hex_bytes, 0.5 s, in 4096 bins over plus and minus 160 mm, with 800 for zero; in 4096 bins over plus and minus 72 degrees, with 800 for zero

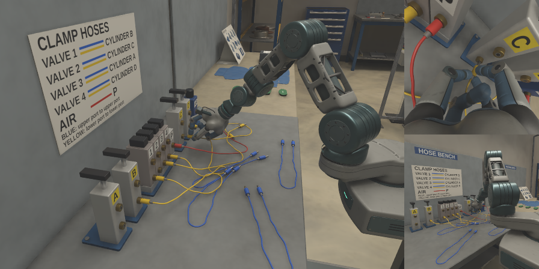R -26 546 1028, -64 73 26, 38 -1 93, 3, tips 0 -11 157, 24 0 158, 0 11 158, 23 0 99. Base. Camera 606, 0 46 89, 100 1 0

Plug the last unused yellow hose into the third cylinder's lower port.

7E87DD7FB800800800FFF800800800800800800800800800800800800800800800
